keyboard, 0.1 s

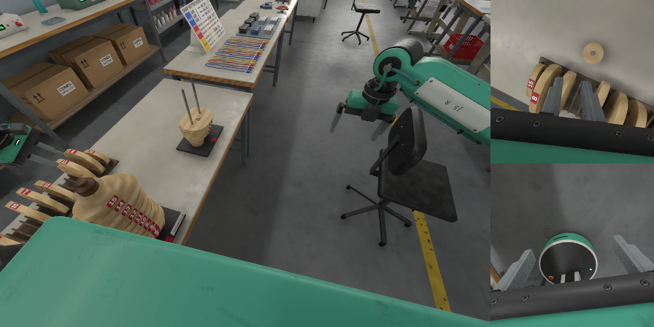R 327 402 423, 0 100 0, 95 0 -30, 110. L -619 483 387, 23 94 25, -8 27 -96, 26. Base. Camera 1455, 0 80 60, 100 0 0

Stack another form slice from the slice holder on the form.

L> a21 f5 s10 k2 e2 l1
